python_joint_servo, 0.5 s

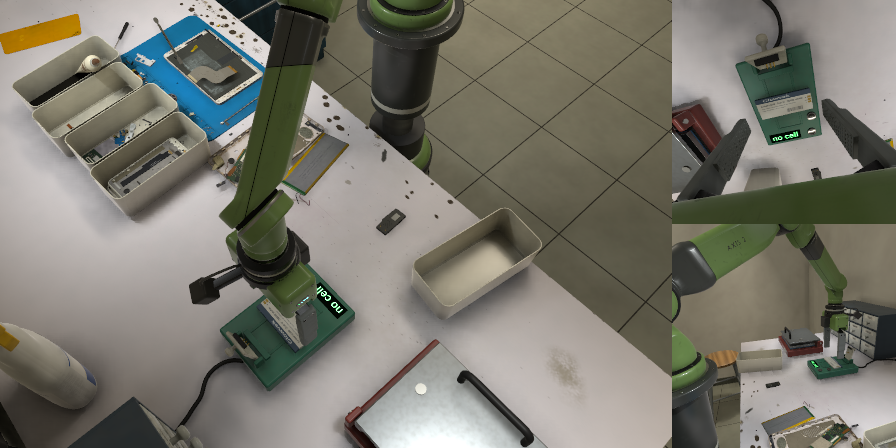R joints -26 57 76 -14 55 11, 454 225 836, 0 0 -100, 0 -100 0, 97. Camera 590 506 1533, -33 -40 -85, -75 66 -2
arm.servo_j([-0.459, 0.996, 1.328, -0.250, 0.959, 0.200])
arm.gripper.move(0.097)

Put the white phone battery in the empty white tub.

arm.servo_j([-0.460, 1.014, 1.329, -0.244, 0.935, 0.209])
